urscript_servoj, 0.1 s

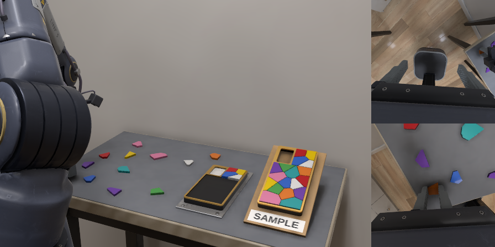R joints -26 48 -48 109 25 33 32, 434 -266 19, 0 0 -100, -89 -45 0, 22. L joints -39 35 -5 83 -14 75 39, 446 -7 250, 0 0 -100, 0 -100 0, 110. Torso joints 505. Base. Camera -485 -191 437, 88 -35 -33, -37 -93 0
servoj([-0.4494, 0.8323, -0.8350, 1.9091, 0.4432, 0.5699, 0.5630]) # right
rq_move(203) # right
servoj([-0.6737, 0.6058, -0.0892, 1.4401, -0.2467, 1.3065, 0.6849]) # left
rq_move(0) # left
set_torso([0.505])
set_base([0.000, 0.000, 0.0000])

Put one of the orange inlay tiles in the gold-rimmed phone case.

servoj([-0.4444, 0.7585, -0.8585, 1.9374, 0.3726, 0.5814, 0.4742]) # right
rq_move(216) # right
set_base([0.000, 0.000, -0.0001])
